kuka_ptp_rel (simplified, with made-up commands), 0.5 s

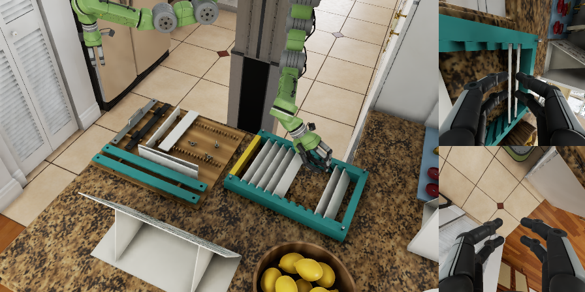R joints 51 2 67 43 59 -146 -35, 382 -565 142, 0 0 -100, 73 68 0, 29, tips 18 -23 147, 18 23 147, -18 23 147, -18 -22 146. L joints 13 -22 61 60 105 102 40, 463 461 81, 5 72 -70, 5 69 72, 10, tips 18 13 147, 18 -13 146, -18 -13 146, -18 13 146. Torso joints 845. Base. Camera 1399 477 1053, -63 -28 -72, -44 90 3

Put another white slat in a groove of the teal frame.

R: PTP_REL {A1 -0.01, A2 0.07, A3 -0.07, A4 -0.03, A5 -0.03, A6 0.03, A7 -0.02}
L: PTP_REL {A1 -11.28, A2 -4.15, A3 8.09, A4 1.71, A5 -6.14, A6 19.55, A7 -4.89}
L: GRIP(16.4)
L: SET_thumb({thumb_x 0.0, thumb_y 3.6, thumb_z 0.0})
L: SET_index({index_x 0.0, index_y -2.9, index_z 0.0})
L: SET_middle({middle_x 0.0, middle_y -2.9, middle_z 0.0})
L: SET_ring({ring_x 0.0, ring_y 3.3, ring_z 0.1})
